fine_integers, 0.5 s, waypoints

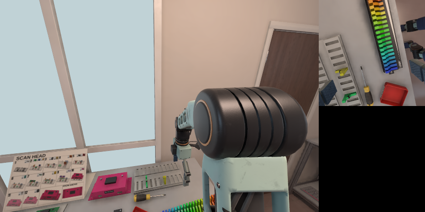R 432 -76 262, 0 -1 -100, -100 1 0, 138. Base. Camera 12 118 757, 94 -18 -28, -19 -98 0
43243,-7620,26226,22129,-22274,83,13793,0,0,0

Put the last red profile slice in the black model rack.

44008,-3780,26815,22185,-22314,-16,13793,-5,-3,0
